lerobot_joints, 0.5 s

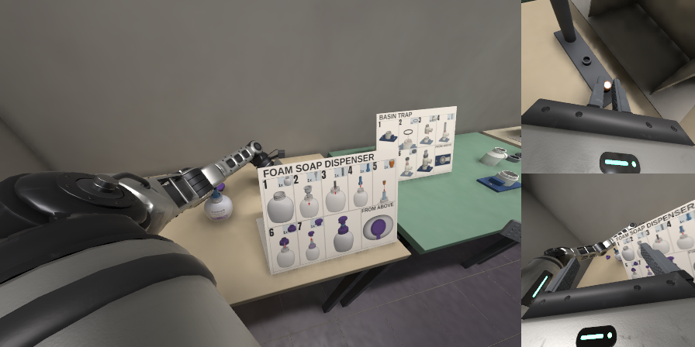R joints 19 26 3 136 -78 74 0, 323 -73 378, 12 99 -7, 90 -14 -40, 110. L joints 39 38 -22 49 93 -85 86, 527 307 42, 17 -75 -64, -98 -21 0, 14. Torso joints 484. Base. Head 43 40. Camera 103 58 527, 56 53 -64, 68 -73 0
{"right_j1.pos": 19.5, "right_j2.pos": 25.9, "right_j3.pos": 3.2, "right_j4.pos": 136.5, "right_j5.pos": -77.7, "right_j6.pos": 74.3, "right_j7.pos": 0.2, "right_grip.pos": 100, "left_j1.pos": 38.7, "left_j2.pos": 37.6, "left_j3.pos": -22.0, "left_j4.pos": 48.7, "left_j5.pos": 93.1, "left_j6.pos": -84.5, "left_j7.pos": 86.3, "left_grip.pos": 13, "t1.pos": 483.8, "forward.pos": 0.0, "left.pos": 0.0, "turn_left.pos": 0.0, "pan.pos": 43.0, "tilt.pos": 39.5}

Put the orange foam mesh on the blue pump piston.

{"right_j1.pos": 19.4, "right_j2.pos": 25.9, "right_j3.pos": 3.2, "right_j4.pos": 136.5, "right_j5.pos": -77.7, "right_j6.pos": 74.3, "right_j7.pos": 0.1, "right_grip.pos": 100, "left_j1.pos": 17.2, "left_j2.pos": 53.8, "left_j3.pos": -9.2, "left_j4.pos": 84.6, "left_j5.pos": 100.6, "left_j6.pos": -76.1, "left_j7.pos": 110.8, "left_grip.pos": 10, "t1.pos": 484.2, "forward.pos": 0.0, "left.pos": 0.0, "turn_left.pos": 0.0, "pan.pos": 43.0, "tilt.pos": 39.5}
